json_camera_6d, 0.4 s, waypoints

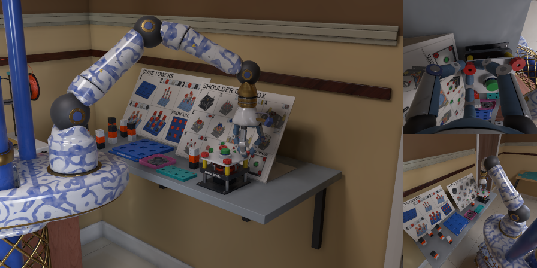R 141 55 1485, 0 96 29, -98 6 -20, 21, tips 0 -18 146, 16 9 145, -16 9 145. Base. Camera 583, 0 -96 -28
{"arm": {"position": [0.141, 0.055, 1.485], "rotation": [0.210, 0.284, -0.935, -0.978, 0.059, -0.202], "gripper": 0.021, "thumb": [0.000, -0.018, 0.146], "index": [0.016, 0.009, 0.145], "middle": [-0.016, 0.009, 0.145]}, "base": [0.000, 0.000, 0.000]}

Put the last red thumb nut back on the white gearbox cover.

{"arm": {"position": [0.142, 0.055, 1.485], "rotation": [0.414, 0.259, -0.873, -0.910, 0.116, -0.398], "gripper": 0.025, "thumb": [0.000, -0.020, 0.146], "index": [0.017, 0.010, 0.145], "middle": [-0.018, 0.010, 0.146]}, "base": [0.000, 0.000, 0.000]}
